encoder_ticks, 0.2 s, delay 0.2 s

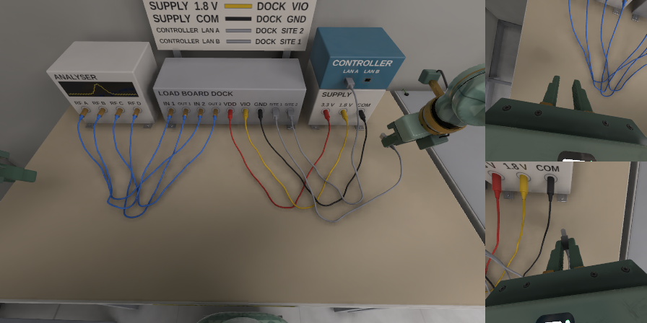R joints 71 71 -68 113 90 -85 52, 511 -357 67, 38 2 -92, 25 -96 8, 12. L joints 122 102 -110 139 102 -92 66, 371 404 130, 40 0 -92, 1 -100 0, 26. Torso joints 300. Base. Head 0 54. Camera 155 0 467, 59 0 -80, 0 -100 0
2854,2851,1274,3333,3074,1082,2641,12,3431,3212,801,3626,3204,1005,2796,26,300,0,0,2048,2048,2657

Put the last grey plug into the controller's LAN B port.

2856,2897,1345,3210,3402,1173,2525,0,3431,3212,801,3626,3204,1004,2796,26,300,0,0,2048,2048,2655
